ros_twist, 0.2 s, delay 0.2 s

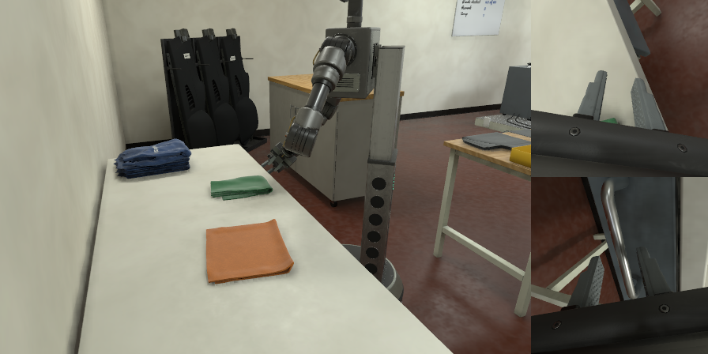R 523 -70 719, 67 58 -47, 35 31 88, 40. L 356 184 858, 64 -31 -71, -74 0 -67, 30. Base. Camera -226 1724 1446, 35 -86 -36, -93 -37 -2

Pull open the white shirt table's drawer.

right_twist: {linear: {x: 0.003, y: 0.003, z: -0.003}, angular: {x: -0.03, y: 0.00, z: 0.01}}
right_gripper: {position: 0.036}
left_twist: {linear: {x: 0.000, y: 0.000, z: 0.000}, angular: {x: 0.00, y: 0.00, z: 0.00}}
left_gripper: {position: 0.030}
cmd_vel: {linear: {x: 0.000, y: 0.000}, angular: {z: 0.00}}
